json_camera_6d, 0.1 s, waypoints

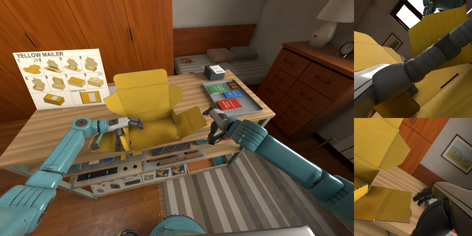R 135 32 549, -20 41 89, -4 -91 41, 96, tips 15 -12 123, 21 105 124, 4 106 125. L -206 61 636, 53 38 76, -76 60 23, 59, tips 122 0 32, 21 -74 126, 8 -74 124. Base. Head -4 48. Camera 1333, 0 -67 -74
{"right": {"position": [0.135, 0.032, 0.549], "rotation": [-0.979, -0.042, -0.198, -0.045, -0.910, 0.413], "gripper": 0.096, "thumb": [0.015, -0.012, 0.123], "index": [0.021, 0.105, 0.124], "middle": [0.004, 0.106, 0.125]}, "left": {"position": [-0.206, 0.061, 0.636], "rotation": [0.373, 0.703, -0.605, -0.763, 0.604, 0.231], "gripper": 0.059, "thumb": [0.122, 0.000, 0.032], "index": [0.021, -0.074, 0.126], "middle": [0.008, -0.074, 0.124]}, "base": [0.000, 0.000, 0.000], "head": [-0.069, 0.840]}

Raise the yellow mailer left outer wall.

{"right": {"position": [0.148, 0.044, 0.561], "rotation": [-0.981, -0.097, -0.169, 0.024, -0.922, 0.386], "gripper": 0.096, "thumb": [0.015, -0.012, 0.123], "index": [0.021, 0.106, 0.124], "middle": [0.004, 0.106, 0.125]}, "left": {"position": [-0.206, 0.072, 0.646], "rotation": [0.366, 0.687, -0.628, -0.759, 0.611, 0.225], "gripper": 0.057, "thumb": [0.122, 0.000, 0.032], "index": [0.020, -0.073, 0.125], "middle": [0.005, -0.070, 0.123]}, "base": [0.000, -0.001, 0.000], "head": [-0.060, 0.827]}
